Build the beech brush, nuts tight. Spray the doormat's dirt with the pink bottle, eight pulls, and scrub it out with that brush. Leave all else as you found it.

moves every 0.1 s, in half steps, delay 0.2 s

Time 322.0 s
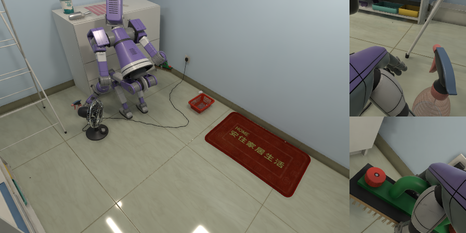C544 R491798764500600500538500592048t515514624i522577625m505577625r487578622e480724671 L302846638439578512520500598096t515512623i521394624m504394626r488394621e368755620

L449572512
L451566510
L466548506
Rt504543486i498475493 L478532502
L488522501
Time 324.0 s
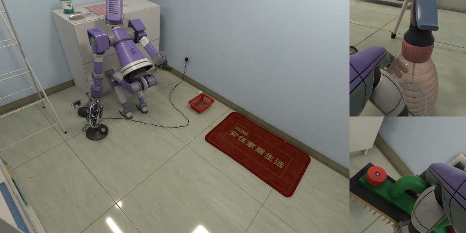C544 R491798764500600500538500592048t516515624i520577625m504577625r487577622e480724671 L286871641440579512520500598086t515503624i521400625m504403625r488404621e343765653

Lt503452493i499526501m500515500
L500496500r500501500
L500490500i499527500m500516499
L500482500r500507500
L500472500t502454492
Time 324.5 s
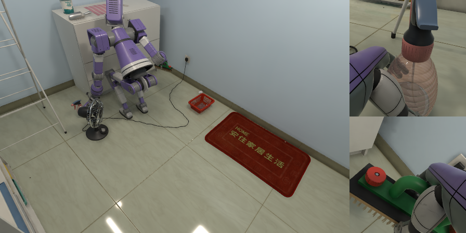C544 R491798764500600500538500592048t515514624i520577625m504577625r487577621e480724671 L286870641440579512520500598081t516499624i521403625m504403625r488408621e344765652

L500452500e539486425
L500428500r500503500e544478411
L500416500e544472413
L498410500e537470423
L496412502500508502500
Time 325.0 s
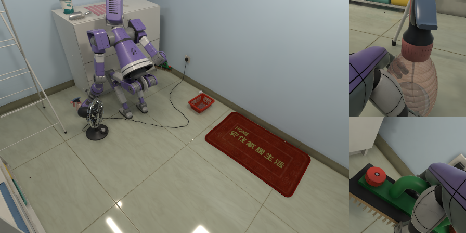C544 R491798764500600500538500592048t515514624i520577625m504577625r487577621e480724671 L286860641440579512519500598081t516499624i521404625m504403625r487409621e353762635

L496410506500516502500
L493418513502524502500
L491430517502530502500
L491440519500534502500
L493448519500534502500
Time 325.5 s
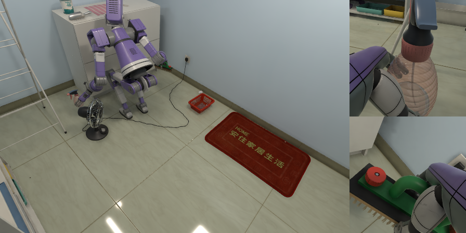C544 R491798764500600500538500592048t515514624i520577625m504577625r487577621e480724671 L286835643442579520532500595080t516499624i521403625m504403625r487409621e360751613

L493456517500532502500
L491460517500534500500t501454493r501503500
L491464519502534500500e467456458
L491466519502534500500
L491468517500532500500
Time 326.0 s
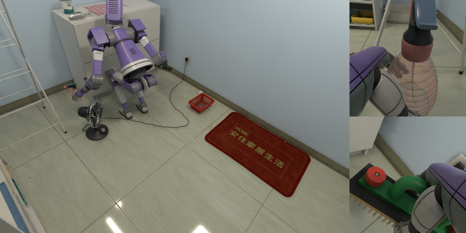C544 R491798764500600500538500592048t515514624i520577625m504577625r487577621e480724671 L284824648449579534556500583080t516499624i521403625m504403625r487409621e357743604

L491468515500534502500
L491470517500534502500
L491470519500532500500
L489470519500532500500
L491470519500534500500
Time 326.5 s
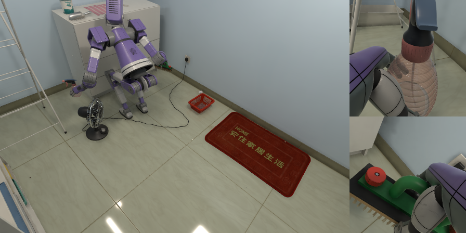C544 R491798764500600500538500592048t515514624i520577625m504577625r487577621e480724671 L283815653462579548578500562081t515499624i521404625m504403625r487409621e348732595

L491470519500534500500
L491470519500534500500
L491472517502532500500
L491472517502532500500
L491472517500532500500
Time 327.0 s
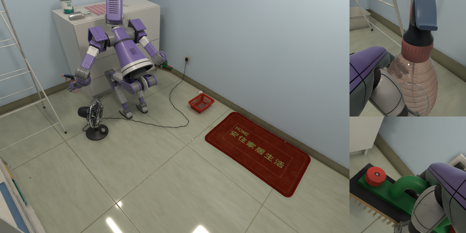C544 R491798764500600500538500592048t515514624i520577625m504577625r487577621e480724671 L281807659480579558595500533081t515499624i521404625m504403625r487409621e336718590

L493474517500528500500
L495482512500520500500
L497488508500514500500
hold
L498498500
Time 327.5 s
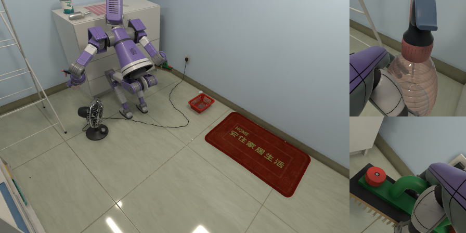C544 R491798764500600500538500592048t515514624i520577625m504577625r487577621e480724671 L280801663494579561599500511081t515499624i521404625m504403625r487409621e330711589

hold
hold
hold
R500494500 L500496500
R500486500t500543486i501475493m500487496r500494499e502490498 L502490500e492486501
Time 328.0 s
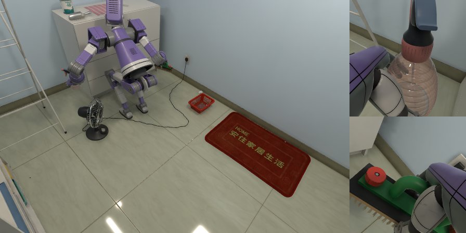C544 R491798764500600500538500592048t515514624i520577625m504577625r487577621e480724671 L279801663495579561600500508081t515499624i521404625m504403625r487409621e329710589

R502476500e504480496 L502478500e486472501
R502464500e506472496 L500466500e484460499
R500452500e508466493 L498452500e482448497
R498444500e510462493 L500446500e484442497
R500448500500500502500e510462493 L500448500e488446497
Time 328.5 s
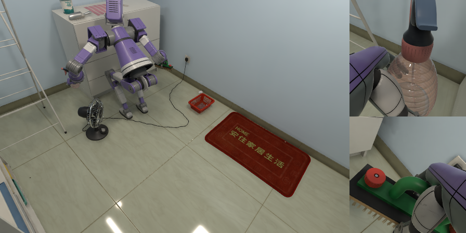C544 R491794764500600500538500592048t513514624i522577625m504577625r487578622e480720671 L279796663495579561600500508081t515499624i521404625m504403625r487409621e327705589

R500452500t503543486i499476494e508464495 L500452500e492452497
R500454500e506466496 L500454502502500502500e494456496
R498450500e506464496 L500450502e492452497
R500450500e506464496 L498450500e492452499
R500450502502500500500e506464496 L500452500e494452498
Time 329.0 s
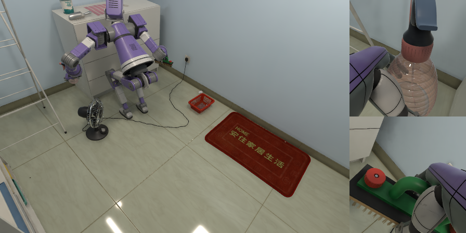C544 R491781764499600500538500592048t513514624i522577625m504577625r487578622e482711669 L279783663495579562600500508081t515499624i521404625m504403625r487409621e324692589

R500450502t504543486e506464496 L500452500e492450499
R498452500e506464496 L500452500e492452499
R498454500e506466498 L498454500e494454498
R500456500e504468498 L500458500e494456498
R500456500e504468498 L500460500e492456501
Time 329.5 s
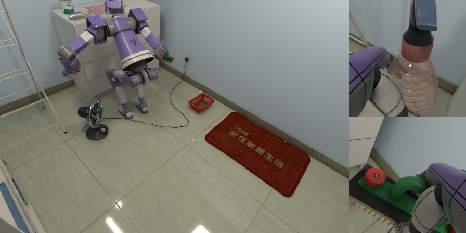C544 R491767764499600501538500592048t514514624i522577625m504577625r487578622e484700668 L279769664495578562600500508081t515499624i521404625m504403625r487409621e322676588

R500456500e504468498 L500458500e494456500
R500456500e504468498 L500458500e492454501
R500460500t505543486e502470500 L500462498e492458501
R500462500e502470500 L500464500e494462502
R500470500e498474500 L500472500e498468502
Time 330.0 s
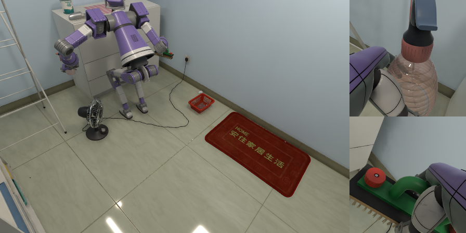C544 R491757764499600501538500592048t514514624i522577625m504577625r487578622e485693668 L279759664495578562600500508081t515499624i521404625m504403625r487409621e320667588

R502480498498500498500e498482500 L500482500498500498500e498478502
Re498494500 L500494498r501504501e496490502
Le496496502
hold
Lr501506500
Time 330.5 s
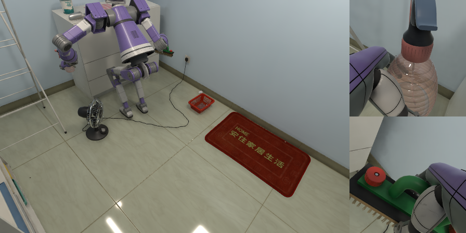C544 R491751764500600500538500592048t516514624i522577625m504577625r487577622e484688668 L279753663495579561600500508081t515499624i521404625m504403625r487409621e319661589

hold
B499500500
R500496500 B494499500
B484498499
B473496498
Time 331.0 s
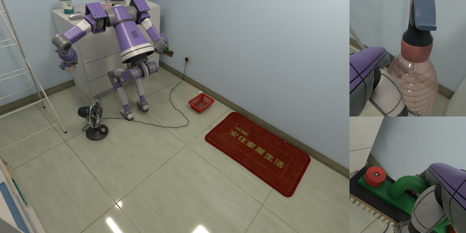C544 R491751764500600500538500592048t516514624i522577625m504577625r487577622e485688667 L279753663495579561600500508081t515499624i521404625m504403625r488409622e320661588

B462495498
B453494498
B445493497
B438492497
B434492497
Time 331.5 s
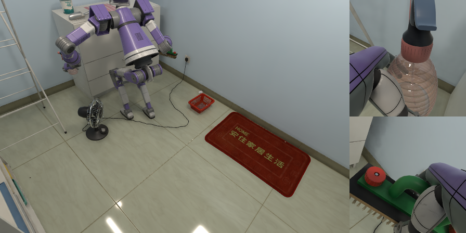C544 R503751754500600500539500592048t516514624i522577625m504577625r487577622e496688657 L290753654496579561600500507081t515499624i521404625m504403625r488409622e330660579

B431491497
B431491496
B432491496
B435492497
B441493497
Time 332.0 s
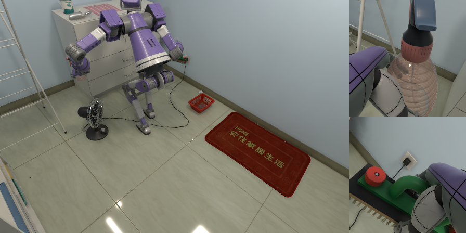C544 R532751726500600500540500592048t516514624i522577625m504577625r487577622e526688627 L318753629497579561600500506081t515499624i521404625m504403625r488409622e359661551

B447493497
B455494498
Rt502543486i498475493r501493499 B465495498
B474497499
B485498499
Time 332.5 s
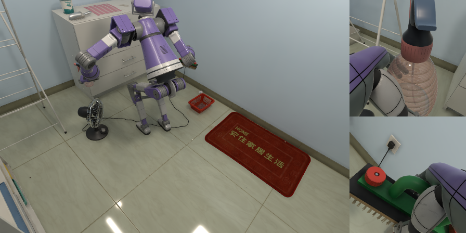C544 R552751707500600500541500591048t516514624i522577625m504577625r487577622e542688610 L338753612497579562600500505081t515499624i521404625m504403625r488409622e375661536

B495499499
B496498494
B491495487
B484492478
B478490471
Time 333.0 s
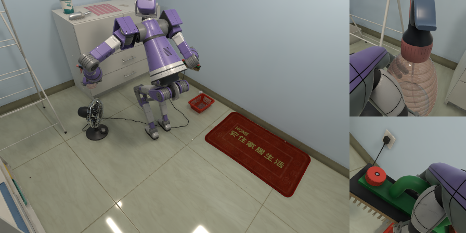C544 R558751701500600500541500591048t516514624i520577625m504577625r488577622e548688605 L343753608498579561600500504081t515499624i521404625m504403625r488409622e380661532

B472488464
B467485457
B462483450
B457481444
B453479438
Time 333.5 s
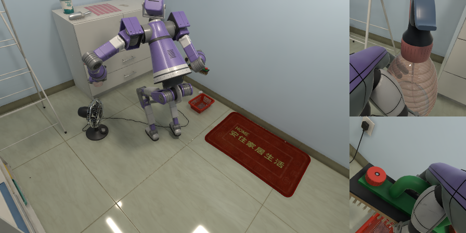C544 R581751685500600500551500586048t516514624i520577625m504577625r488577622e560688591 L356753617505579561600500493081t515499624i521404625m504403625r488409622e385660537

B448478432
B444477428
B442476425
B439475420
B437474417
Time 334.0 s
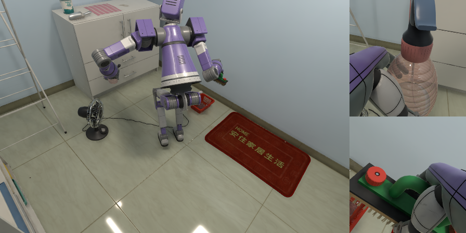C544 R621751646500600500569500572048t516514624i520577625m504577625r488577622e579688559 L387753630518579559596500471081t515499624i521404625m504403625r488409622e397661546

B436474417
B433473413
B434473413
B434473413
Rt501543486 B434473413
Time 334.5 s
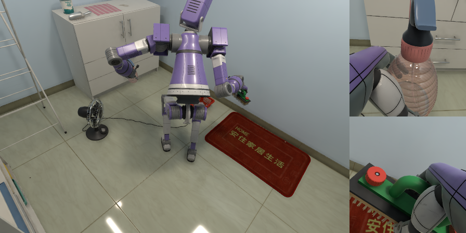C544 R662751575500600500589500545048t516514624i520577625m504577625r488577622e594688501 L435753637536579550581500441081t515499624i521404625m504403625r488409622e419661555

B435473416
B436473416
B438475419
B441476423
B444477427
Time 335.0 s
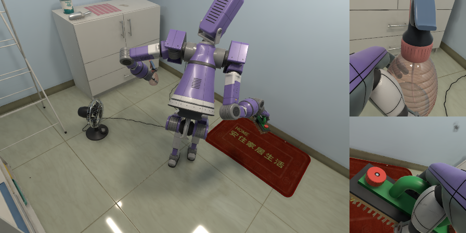C544 R676751499500600500599500515048t515514624i520577625m504577625r488577622e589688450 L481753628550579536558500419081t515499624i521404625m504403625r488409622e439661556

B448478431
B451479435
B454480440
B459481446
B465484454
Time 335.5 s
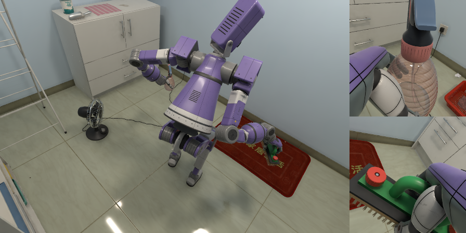C544 R671751442500600500600500492048t515514624i520577625m504577625r488577622e577688419 L511753613557579523538500408081t515499624i521404625m504403625r488409622e452661553

Li499528501m501516500 B470486460
B476489467
B481491474
B486493482
B492496489
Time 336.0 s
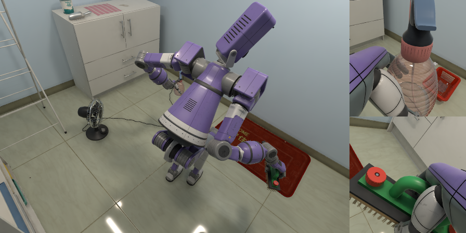C544 R660751403500600500597500476048t515514624i520577625m504577625r488577622e563688396 L529753599560579514522500403081t515499624i521404625m504403625r488409622e461660548

hold
hold
hold
hold
hold
